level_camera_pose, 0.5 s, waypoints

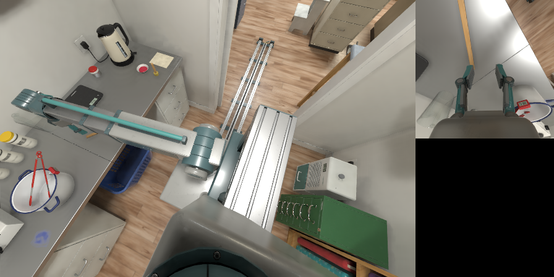R -666 665 319, 0 100 0, 45 0 -89, 45. Base. Camera 825, 0 93 36, 100 0 0
R334666330500600500545500411045 B500500500

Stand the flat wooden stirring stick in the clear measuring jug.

R345683352501600500546500411045
